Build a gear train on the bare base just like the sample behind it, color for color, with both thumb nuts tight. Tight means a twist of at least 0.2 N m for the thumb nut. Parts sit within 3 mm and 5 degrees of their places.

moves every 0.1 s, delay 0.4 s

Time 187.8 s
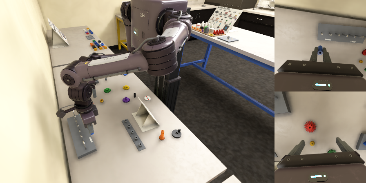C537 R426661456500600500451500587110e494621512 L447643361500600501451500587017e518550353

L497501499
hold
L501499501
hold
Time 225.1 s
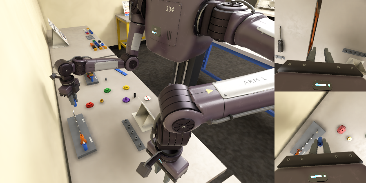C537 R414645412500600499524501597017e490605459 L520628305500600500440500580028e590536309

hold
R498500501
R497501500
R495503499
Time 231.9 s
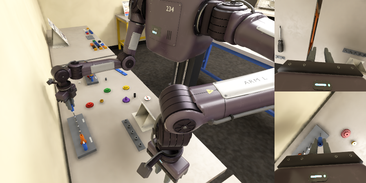C537 R409653409500600500524500597017e486604458 L520629305500600500440500580028e590536309

R500502501499500500500
R500503501
R501503501
R501504501
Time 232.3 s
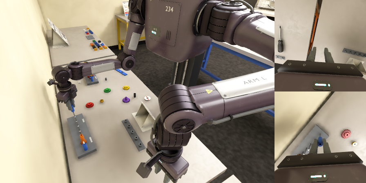C537 R409654409500600500524500597017e486604458 L520628305500600500440500580028e590536309

R500504501
R500504501
R500503501
R500503502
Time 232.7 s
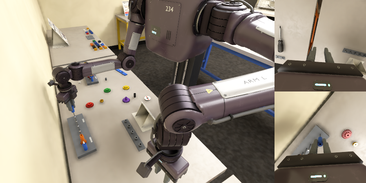C537 R409655409500600499524501597017e486604458 L520628305499600500440500580028e590536309

R500503502
R501504501
R501504501
R501504501500500499500
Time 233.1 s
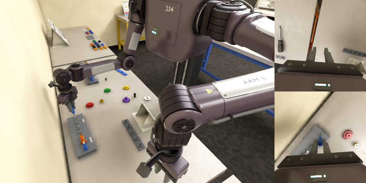C537 R409657409500600499524501597017e486604458 L520628305499600500440500580028e590536309

R501504501
R501503501
R501503501
R500504501
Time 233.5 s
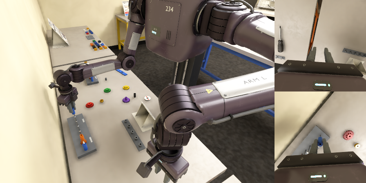C537 R409659409500600499524501597017e486604459 L520628305499600500440500580028e590536309

R500504501
R500503501
R500503501
R501503502
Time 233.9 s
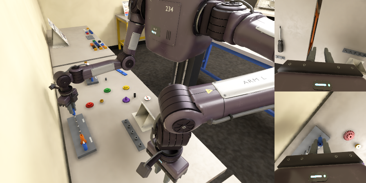C537 R409660409500600499524501597017e485604459 L520628305500600500440500580028e590536309

R501503502
R500504501
R500504501
R500503501
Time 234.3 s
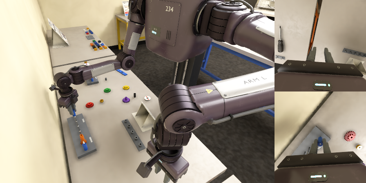C537 R409662409500600499524501597017e485604459 L520628305499600500440500580028e590536309

R501503501
R501503501
R501504501
R500504501
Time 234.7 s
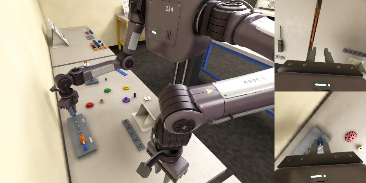C537 R409664409500600499524501597017e485604459 L520628305499600500440500580028e590536309

R500504501500500500500
R500503502
R501503502
R501504501
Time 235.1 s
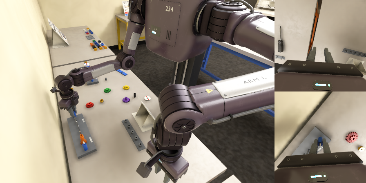C537 R409666409500600499524501597017e485604459 L520628305499600500440500580028e590536309

R501504501
R500504501
R501505501
hold
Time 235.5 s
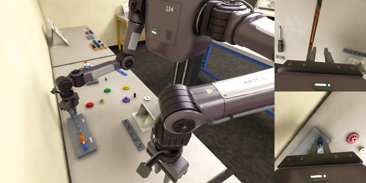C537 R409668409500600499524500597017e484604459 L520628305499600500440500580028e590536309

R501505502500500499500
hold
R501504502501500499500
hold
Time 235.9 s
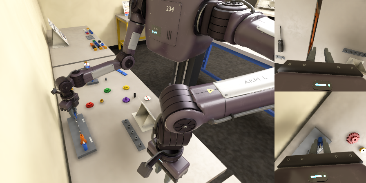C537 R409668409500600500524500597017e484603459 L520628305499600500440500580028e590536309

R500500501499500500500
hold
hold
hold
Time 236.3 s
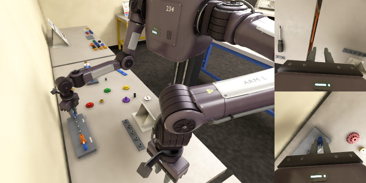C537 R409668409501600501524499597017e483603458 L520629305499600500440500580028e590536309

hold
R500500502500500500515
R500500502500500500511
hold
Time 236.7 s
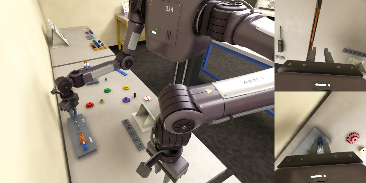C537 R409668409501600500524500597017e484603458 L520628305500600500440500580028e590536309

hold
hold
hold
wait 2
R501495501
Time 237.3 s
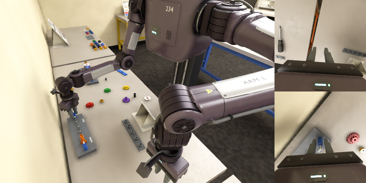C537 R409668409501600500524500597028e484603459 L520628305499600500440500580028e590536309

R501491501
R500487501
R500483501
R500479501
R502477503500499500503
R505479512500498500500
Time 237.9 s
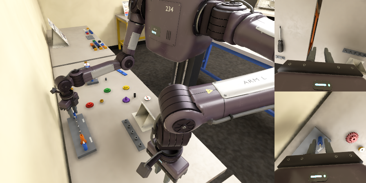C537 R409666409501600500524500597028e484603459 L520628305499600500440500580028e590536309

R508486522500496500506
R510496529500494500500
R511505532500493500504
R512508533500493500500
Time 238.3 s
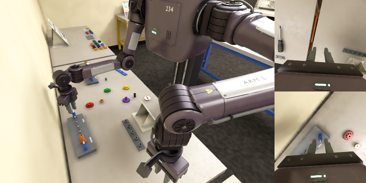C537 R409657409501600500523500597028e485604458 L520628305500600500440500580028e590536309

R512508532500494500503
R512509532500494500500
R512510532500493500503
R511513530501494500500
